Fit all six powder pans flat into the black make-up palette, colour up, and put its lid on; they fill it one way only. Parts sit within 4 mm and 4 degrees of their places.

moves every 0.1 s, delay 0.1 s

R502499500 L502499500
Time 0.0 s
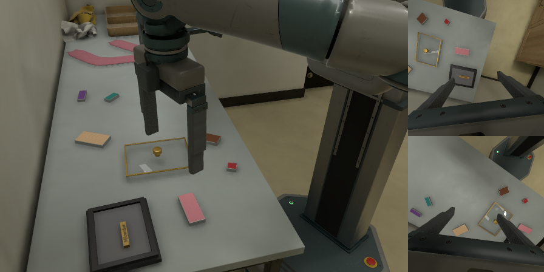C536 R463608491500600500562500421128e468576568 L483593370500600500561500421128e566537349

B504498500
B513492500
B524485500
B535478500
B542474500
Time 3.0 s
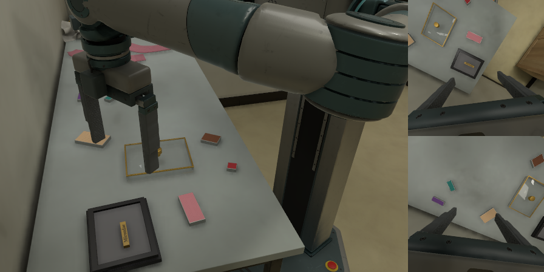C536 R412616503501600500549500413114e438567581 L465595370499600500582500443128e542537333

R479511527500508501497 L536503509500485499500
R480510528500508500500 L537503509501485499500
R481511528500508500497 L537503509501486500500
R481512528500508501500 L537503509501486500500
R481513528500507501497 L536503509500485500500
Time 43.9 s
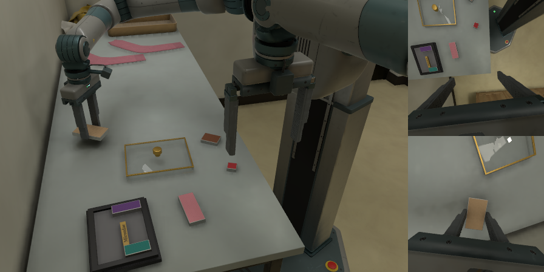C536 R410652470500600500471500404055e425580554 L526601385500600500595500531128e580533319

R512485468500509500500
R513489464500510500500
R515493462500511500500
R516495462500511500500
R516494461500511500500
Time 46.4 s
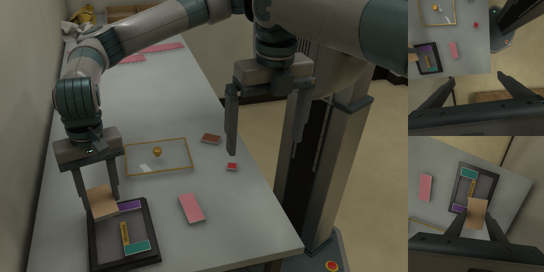C536 R441644384501600500409501458055e431585468 L527601384500600500595500531128e580533319

R513504462499510500500
R511509469499508500500
R509514478499506500500
R506518487
R504519494499502501500
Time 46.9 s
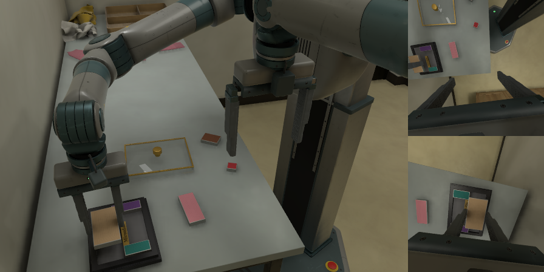C536 R445649371501600500405501468055e439587456 L527601384500600500595500531128e580533319

R502515498
R501510501
R501504501
hold
hold
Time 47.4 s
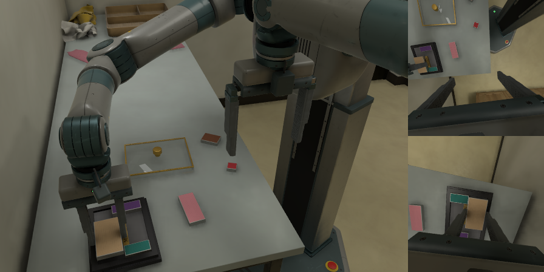C536 R446654370500600500405500469055e440589456 L527601384500600500595500531128e580533319

hold
hold
R500499502
R499499503
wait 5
R500501501
R501502501
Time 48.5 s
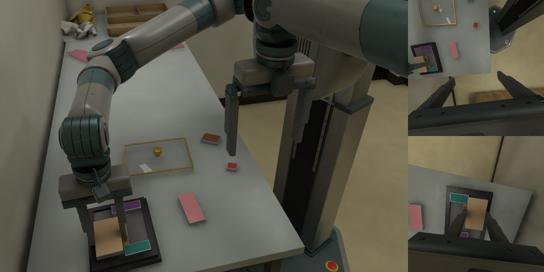C536 R445654371500600500405500469055e440589456 L527601384500600500595500531128e580533319

R501504501
R501503501
R501503501
R501502500
R501502500
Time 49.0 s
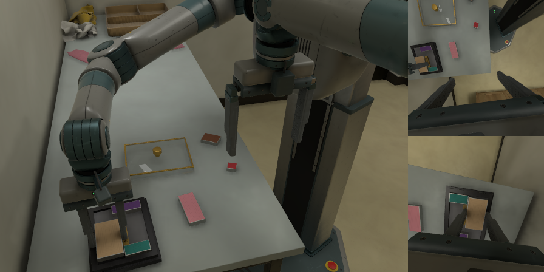C536 R446656370500600500405500469055e440590456 L527601384500600500595500531128e580533319

R501501500
R501500499
R501500499
R501500500500500500500
R500499501
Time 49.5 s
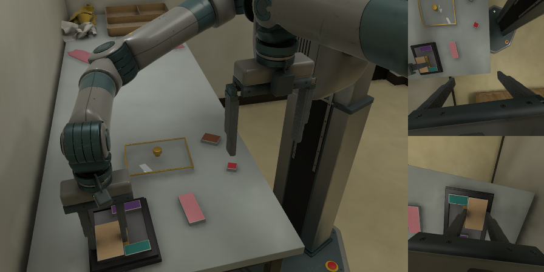C536 R446657370500600500405500469055e441590455 L527601384500600500595500531128e580533319

R500499502
hold
hold
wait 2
R500499502500500500514
R501499502500500500506
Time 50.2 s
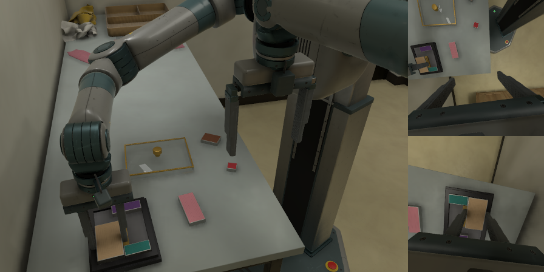C536 R446657370500600500405500469059e441590455 L527601384500600500595500531128e580533319

hold
hold
R500499501
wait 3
R500496501
R500492501500500500503
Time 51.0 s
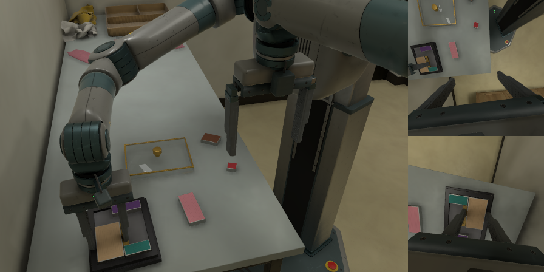C536 R446657370500600500405500469061e441590455 L527601384500600500595500531128e580533319

R500483503
R500476505500500500505
R497469511500498500500
R494467518500496500500
R490468529500493500500
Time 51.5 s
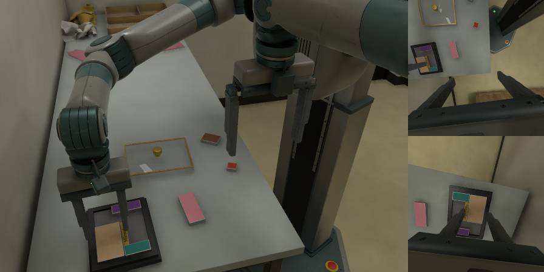C536 R445647373500600500406500467067e437585458 L527601384500600500595500531128e580533319

R488471538500490500506
R486474545500488499500
R486476548500488499500
R486476549500487499500
R487477549501487500505e478480544
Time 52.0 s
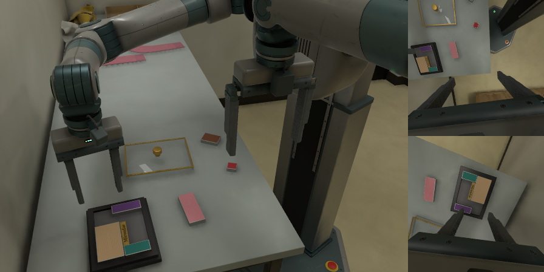C536 R439636391500600499412500452073e427580475 L527601384500600500595500531128e580533319

R486477549501487500500
R484478549501487500500
R484480551501487499500 L500500503500499500500
R485483553501487499504 L498502507500498500496
R486488555501487499500 L497506514500497500500
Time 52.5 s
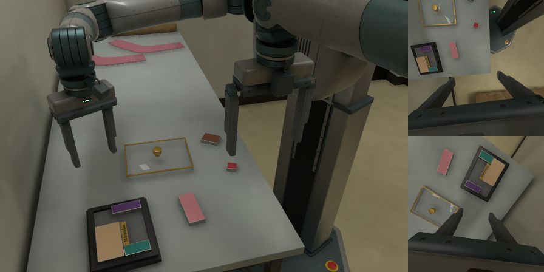C536 R432627412500600499424500436082e419573495 L526602385500600500595500532124e580533320

R488491555501487500500 L496509520500495500495
R489492556500487500500 L494513527500493500500
R490491556500487499500 L492515532500491500495
R490490558500487499500 L492516535500490500500
R490489558501487500503 L493517537500489500495e453499516
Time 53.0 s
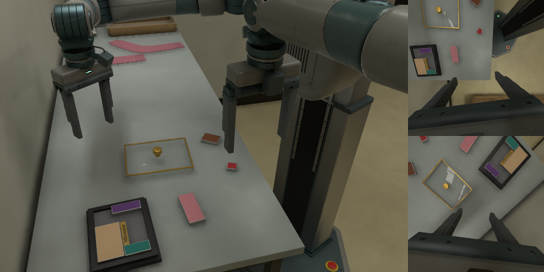C536 R427623436500600499438499422082e417571520 L523607396500600500591500542114e565534323

R491489558501487500500 L494518537500489500500
R492490556501486500504 L493519537500489501495
R494490556501486500500 L492519537500489501500
R495490556501487500500 L491519537500489501495
R494490557501487500500 L492518537501489500500
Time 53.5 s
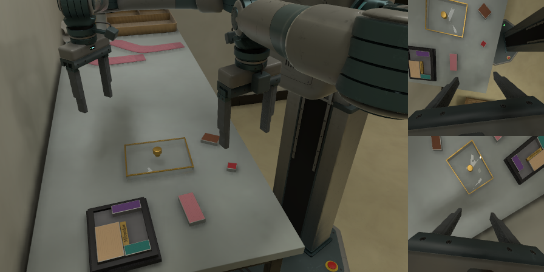C536 R423619461500600500455500411086e420568544 L519616412500600499582501557099e543534333

R493491558500487499500 L493518537501489500495e457509528
R493492557500487499500 L492518537501489500500
R493492556500487500503 L492518538500489501496
R492491554501487500500 L492518538500489501500
R491491552501487500500 L492518537500489501495
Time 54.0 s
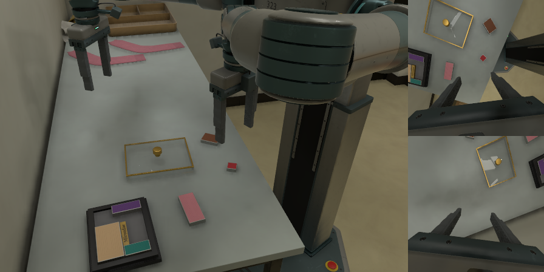C536 R419616486500600499474499403089e430565569 L515624428500600499572500570090e523539347

R491491545501489500500 L491518537501489500500
R493493537501491500500 L490518537501489500495
R497495527501493500500 L490517537501489501500e470514536
R499496518501496500504 L491518536500490501496
R501497509500498500500 L493519536500490501500
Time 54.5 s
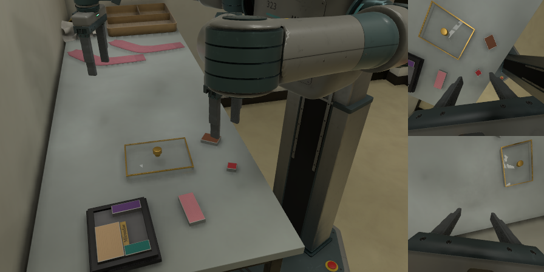C536 R416613501501600500487500401090e438562581 L510632444500600499559500581076e509545363

L494521536500490501496
R502499500500500500497 L495522535500490501500
L494523533500490500500
L495524532501491500500
L497525530501492500497
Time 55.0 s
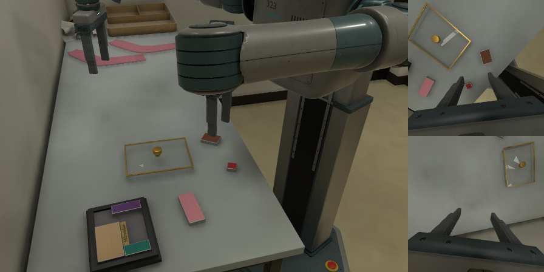C536 R416613502501600500488500401090e438562582 L507642460501600499546501589072e499555378

L498526527501493501500
R501498500 L498526524500493501500
L498524520500494501500
L500520516500495501500e495516517
L500514511501496501500
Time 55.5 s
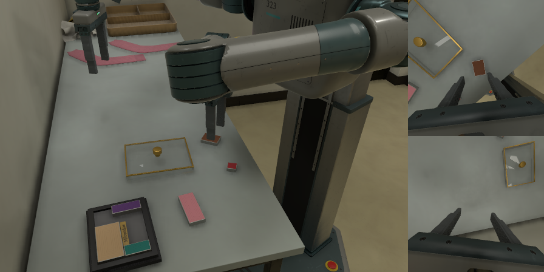C536 R416613502501600500488500401090e438562582 L506653470500600499537501593069e495565389

L500509507
L500505504
hold
L501500501500500500500
hold
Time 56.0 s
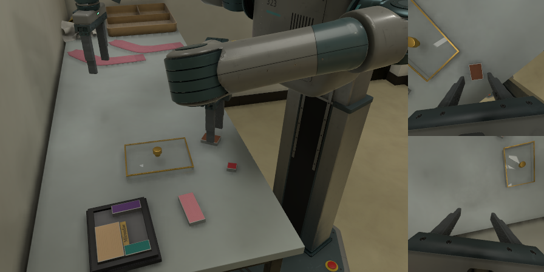C536 R416613502501600500488500401090e438561582 L505656472500600500535500594069e495567391

hold
hold
hold
R503499499
R503499498
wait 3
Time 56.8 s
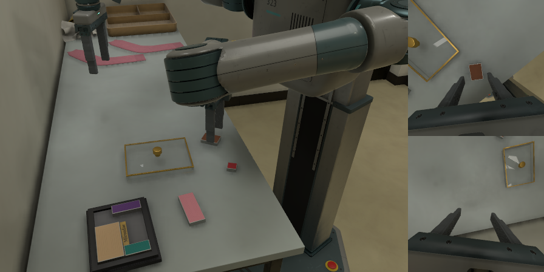C536 R416613502501600500488500401090e438561582 L505656472500600500535500594069e495567391

L502501500500500500496
L502503500
L503507501500500500494
L503510501500500500494
L504512501
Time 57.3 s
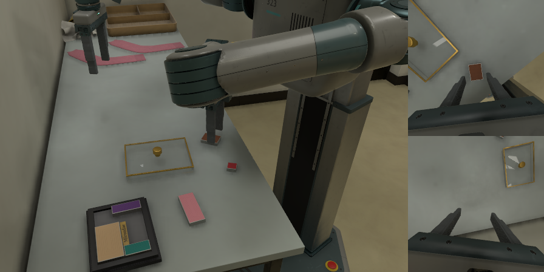C536 R416613502501600500488500401090e438561582 L506658472500600500535500594059e495568391

L503512500500500501494
L503509500
L502506500500500500497
L502502500500500500500
hold
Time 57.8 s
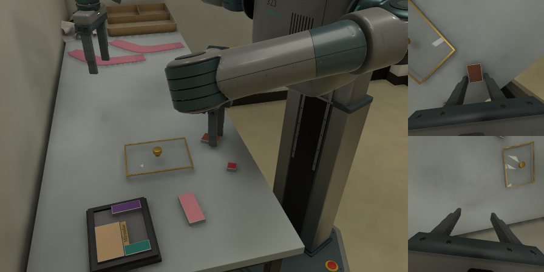C536 R416613502501600500488500401090e438561582 L507662472500600500535500594050e495571392

hold
L501499500500500500494
hold
L501499500500500500494
hold
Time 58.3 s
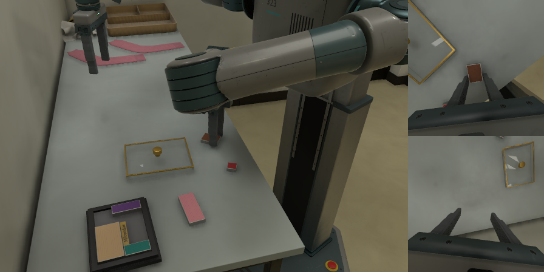C536 R416613502501600500488500401090e438561582 L507662472500600500535500594041e495571392

L501500500500500500494
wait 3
L501497499
L501494499
L501488498
L500483497500501501500
L500477497
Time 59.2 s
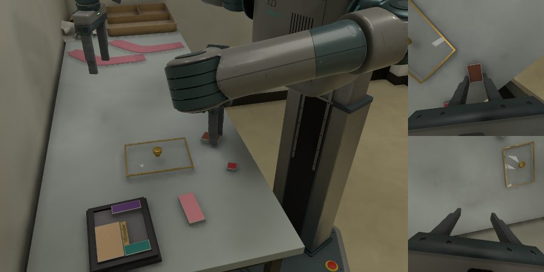C536 R416613502501600500488500401090e438561582 L506660472500600500535500594041e495569391

L499472497500502500500
L495474492500503500500
L490479485500505500500
L485486477500507500500
L481489473500508500500
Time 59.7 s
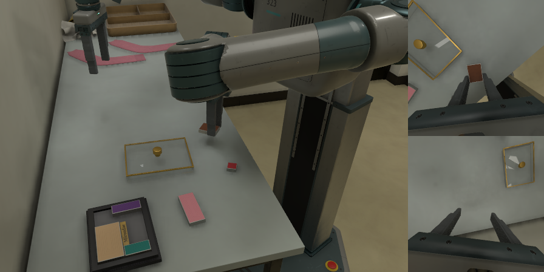C536 R416613502501600500488500401090e438561582 L504650468500600500540500592041e496561385

L479492470500509500500e511485472
L477492469500509500500
L478493468500509500500
L478493467500509500500
L478494467499509501500
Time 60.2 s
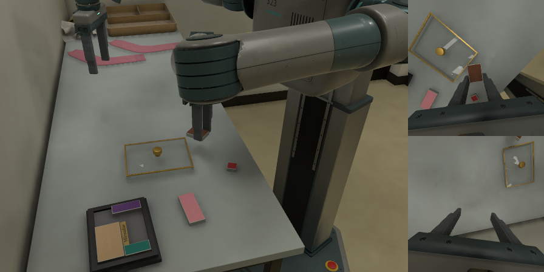C536 R416613502501600500488500401090e438560582 L494647455500600500552500586041e502556372

L478494467499509501500
L478495468500509501500
L478495468500509500500
L479494469500509500500
L479492469500509500500
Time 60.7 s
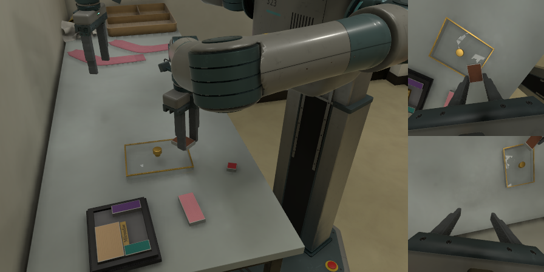C536 R416613502501600500488500401090e438560582 L484645441500600500563500578041e508553362

L479493470500509501500
L478495470500509500500
L477496470500509500500
L477497469499509500500e509496489
L477499470499509501500
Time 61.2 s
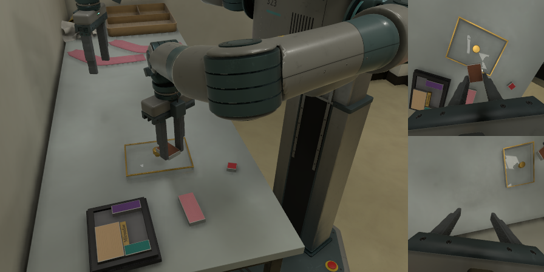C536 R416613502501600500488500401090e438561582 L474642428501600500573500568041e513552355

L477501470500509501500
L476501470500509501500
L476501470500509500500
L476501469500509501500
L476500469500509501500
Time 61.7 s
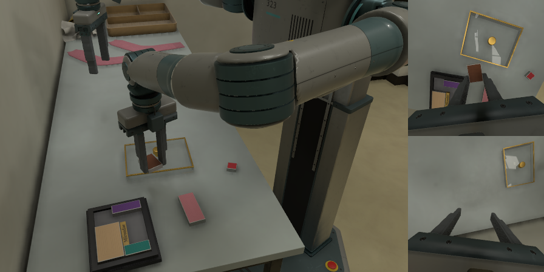C536 R416613502501600500488500401090e438561582 L463643414500600500582500557041e516553352

L477500470500509501500
L477500470499509500500
L478500469499509500500
L477500469499509500500
L477500469500508501500
